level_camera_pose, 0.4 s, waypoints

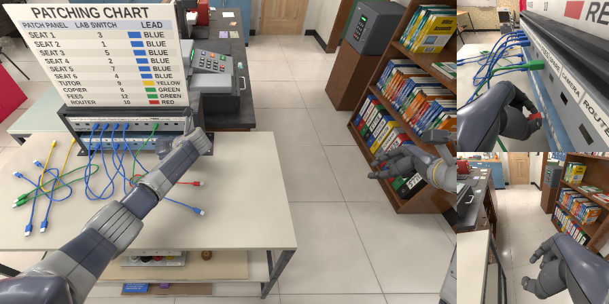R 371 436 345, -45 85 28, 53 0 85, 15, tips 15 25 124, 15 68 125, 6 43 74, -10 40 66, -22 39 59. L -219 596 583, -7 79 61, 100 3 7, 0, tips 16 -37 124, 16 -60 126, 6 -45 62, -10 -43 56, -22 -42 51. Base. Head 0 47. Camera 1494, 0 73 68, 100 0 0
R593609336455585528553500585015t500500500i500500500m500500500r500500500l500500500 L445649396493579561600503507000t500500500i500500500m500500500r500500500l500500500 B500500500 E500500

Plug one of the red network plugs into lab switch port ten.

Ri500499500 L446649399491578561599503511000t506462479i509540476 E499500
